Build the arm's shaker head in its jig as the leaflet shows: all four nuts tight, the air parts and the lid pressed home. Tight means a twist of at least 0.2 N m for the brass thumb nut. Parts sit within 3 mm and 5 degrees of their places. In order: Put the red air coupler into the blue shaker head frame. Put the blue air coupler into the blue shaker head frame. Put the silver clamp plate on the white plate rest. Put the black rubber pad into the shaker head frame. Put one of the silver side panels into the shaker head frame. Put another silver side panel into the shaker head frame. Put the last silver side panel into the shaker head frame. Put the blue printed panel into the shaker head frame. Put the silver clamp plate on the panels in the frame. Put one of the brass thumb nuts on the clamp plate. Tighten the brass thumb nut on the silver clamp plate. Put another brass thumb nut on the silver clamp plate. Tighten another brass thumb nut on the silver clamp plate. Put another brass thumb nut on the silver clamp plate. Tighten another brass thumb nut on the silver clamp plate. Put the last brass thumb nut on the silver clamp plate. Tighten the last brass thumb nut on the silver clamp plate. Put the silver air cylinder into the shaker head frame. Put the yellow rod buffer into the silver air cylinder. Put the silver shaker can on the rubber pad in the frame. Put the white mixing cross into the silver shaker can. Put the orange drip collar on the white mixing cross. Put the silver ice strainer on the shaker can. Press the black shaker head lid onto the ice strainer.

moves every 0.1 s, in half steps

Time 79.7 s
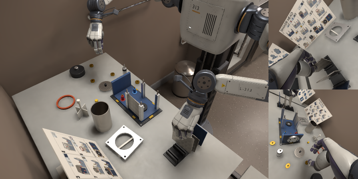C545 R451645469500600500489500401028t515525624i523569625m506568625r490541566l479539559e488592565 L541661347520598494578488562000t516459624i522445624m504446621r490460566l479461559e630603338

L483440529500518500500
L472430547500530500500
L460428564500540500500
L447430580500552502500
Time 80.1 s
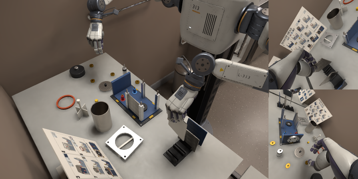C545 R451645469500600500489500401028t515525624i523569625m506568625r490541566l479539559e488592565 L535646357517598489590489542000t516459624i522445624m504446621r490460566l479461559e625598337

L441442593500560502500e441472500
L435454605500568502500
L431462607502570502500
L430466610502572502500
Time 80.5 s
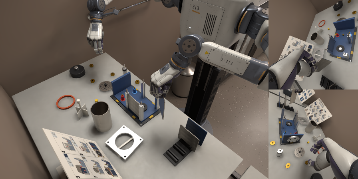C545 R451645469500600500489500401028t515525624i523569625m506568625r490541566l479539559e488592565 L521637378510598483599489496000t516459624i522445624m504446621r490460566l479461559e611594338

L432468609502570502500
L432468609502572502500e407490524
L432470609504572501500e404490533
L434478601504566501500e409496536
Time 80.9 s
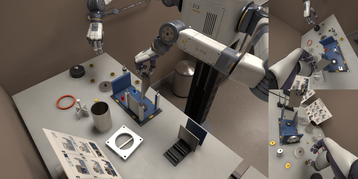C545 R451645469500600500489500401028t515525624i523569625m506568625r490541566l479539559e488591565 L509631397502598482588490454000t516459624i522445624m504446621r490460566l479461559e592592343

L443492591504560501500e415506539
L452502573502548502500
L463510557502540502500
L476518537500526500500
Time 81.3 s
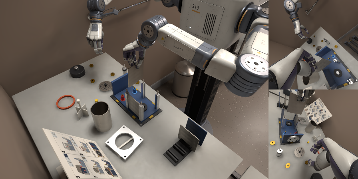C545 R451645469500600500489500401028t515525624i523569625m506568625r490541566l479539559e488591565 L497631414495599484565491424000t516459624i522445624m504446621r490460566l479461559e578594351

L486524523500516500500
L494520511
L498512502
L502506500
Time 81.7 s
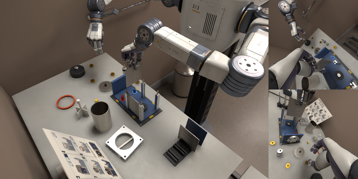C545 R451645469500600500489500401028t515525624i523569625m506568625r490541566l479539559e488591565 L496635416494599484561491421000t516459624i522445624m504446621r490460566l479461559e575596353

L502504500
hold
hold
hold
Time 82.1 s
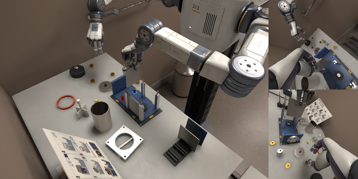C545 R451645469500600500489500401028t515525624i523569625m506568625r490541566l479539559e488591565 L496635416494599484561491421000t516459624i522445624m504446621r490460566l479461559e575597353

hold
hold
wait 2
L500504500502504498500
L500508500501506496500
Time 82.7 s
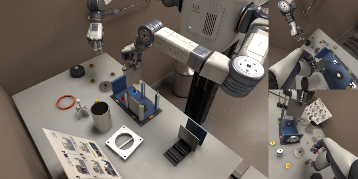C545 R451645469500600500489500401028t515525624i523569625m506568625r490541566l479539559e488591565 L496635416494599485561491421000t516459624i522445624m504446621r490460566l479461559e575597353

L500516500501504496500
L500524500
L500528500
L500526500
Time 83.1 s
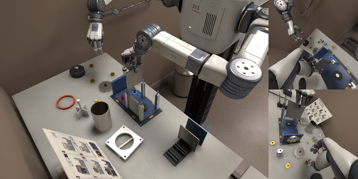C545 R451645469500600500489500401028t515525624i523569625m506568625r490541566l479539559e488591565 L496640416496599485559490420000t516459624i522445624m504446621r490460566l479461559e575600353

L500518500
hold
hold
hold
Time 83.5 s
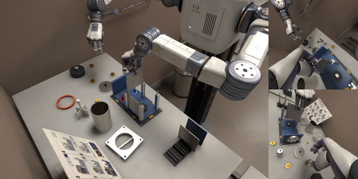C545 R451645469500600500489500401028t515525624i523569625m506568625r490541566l479539559e488591565 L496642416496599485559490420000t516459624i522445624m504446621r490460566l479461559e575601353

hold
L500502500498500498500
L500504500498498498500
L500508500
L500510500
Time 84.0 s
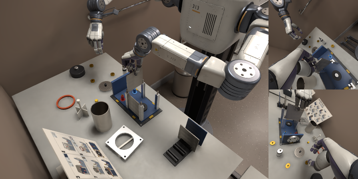C545 R451645469500600500489500401028t515525624i523569625m506568625r490541566l479539559e488591565 L496643416497599484560489420000t516459624i522445624m504446621r490460566l479461559e574601353

hold
hold
hold
L500520500
